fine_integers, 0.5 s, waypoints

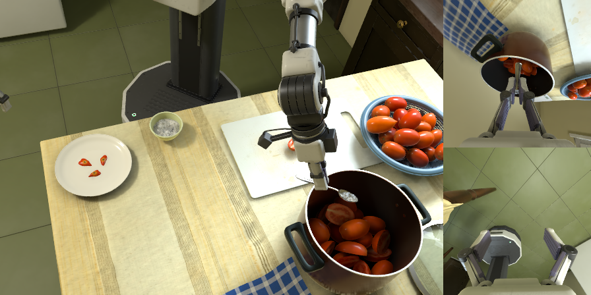R 679 -248 27, 0 0 -100, 0 -100 0, 96. L 633 673 243, 9 45 -89, -98 -12 -16, 6. Camera 1168 637 1001, -55 -20 -81, -43 90 7
67897,-24782,2667,31410,-1,-43,9600,63251,67261,24268,-20607,17552,3231,591

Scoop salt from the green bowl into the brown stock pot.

67906,-24766,2667,31415,0,-18,9600,62622,68062,25465,-21922,17702,-1914,0
